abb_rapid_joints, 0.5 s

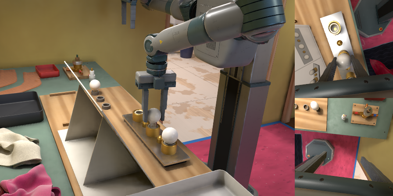R joints 62 87 -28 133 -67 115 -130, 335 -457 303, 0 0 -100, 0 -100 0, 128. L joints 111 48 -125 125 91 -67 156, 490 258 99, 0 0 -100, -99 12 0, 50. Torso joints 705. Base. Camera 895 1105 567, -37 -84 -39, -92 39 4
T_ROB_R: MoveAbsJ [62.0,87.2,-28.5,132.6,-66.8,114.9,-130.1], vmax, fine, tool0;
T_ROB_R: g_MoveTo 128.0;
T_ROB_L: MoveAbsJ [111.1,48.4,-125.2,125.0,90.6,-66.6,155.6], vmax, fine, tool0;
T_ROB_L: g_MoveTo 50.5;
Set_torso [705.3];
Set_base [0.0,0.0,0.0];

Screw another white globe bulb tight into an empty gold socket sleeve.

T_ROB_R: MoveAbsJ [62.0,87.1,-28.5,132.6,-66.9,115.0,-130.1], vmax, fine, tool0;
T_ROB_L: MoveAbsJ [110.0,48.2,-125.5,124.7,89.5,-66.0,155.9], vmax, fine, tool0;
T_ROB_L: g_MoveTo 47.6;
